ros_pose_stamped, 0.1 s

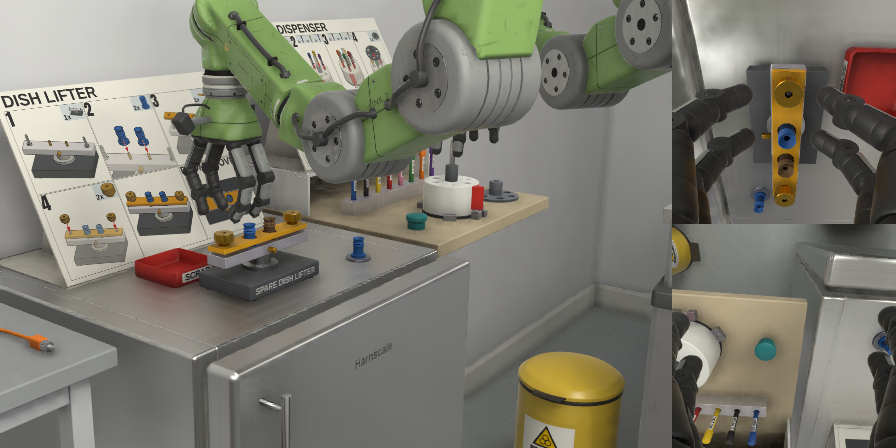R 354 -394 173, 0 0 -100, 0 100 0, 126, tips 18 -74 147, 18 74 147, -18 74 147, -18 -74 147. L 518 23 128, 0 0 -100, 99 -10 0, 43, tips 18 30 147, 18 -30 147, -18 -30 147, -18 29 147. Base. Camera -214 927 422, 51 -82 -27, -85 -53 1
right_pose: {position: {x: 0.3542, y: -0.3944, z: 0.1727}, orientation: {x: 0.000, y: 1.000, z: 0.000, w: 0.000}}
right_gripper: {position: 0.1261}
right_thumb: {thumb_x: 0.0184, thumb_y: -0.0738, thumb_z: 0.1467}
right_index: {index_x: 0.0184, index_y: 0.0736, index_z: 0.1467}
right_middle: {middle_x: -0.0184, middle_y: 0.0736, middle_z: 0.1467}
right_ring: {ring_x: -0.0184, ring_y: -0.0736, ring_z: 0.1467}
left_pose: {position: {x: 0.5175, y: 0.0228, z: 0.1277}, orientation: {x: -0.742, y: -0.671, z: 0.001, w: 0.001}}
left_gripper: {position: 0.0433}
left_thumb: {thumb_x: 0.0184, thumb_y: 0.0297, thumb_z: 0.1468}
left_index: {index_x: 0.0184, index_y: -0.0296, index_z: 0.1466}
left_middle: {middle_x: -0.0184, middle_y: -0.0296, middle_z: 0.1466}
left_ring: {ring_x: -0.0184, ring_y: 0.0293, ring_z: 0.1466}
base: {forward: 0.0000, left: 0.0000, turn_left: 0.000}

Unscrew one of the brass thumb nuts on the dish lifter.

right_pose: {position: {x: 0.3541, y: -0.3944, z: 0.1728}, orientation: {x: 0.000, y: 1.000, z: -0.001, w: 0.001}}
left_pose: {position: {x: 0.5174, y: 0.0231, z: 0.1274}, orientation: {x: -0.742, y: -0.671, z: 0.001, w: 0.001}}
left_gripper: {position: 0.0417}
left_thumb: {thumb_x: 0.0184, thumb_y: 0.0267, thumb_z: 0.1467}
left_index: {index_x: 0.0184, index_y: -0.0268, index_z: 0.1466}
left_middle: {middle_x: -0.0184, middle_y: -0.0268, middle_z: 0.1466}
left_ring: {ring_x: -0.0184, ring_y: 0.0265, ring_z: 0.1467}
base: {forward: 0.0000, left: -0.0001, turn_left: 0.000}
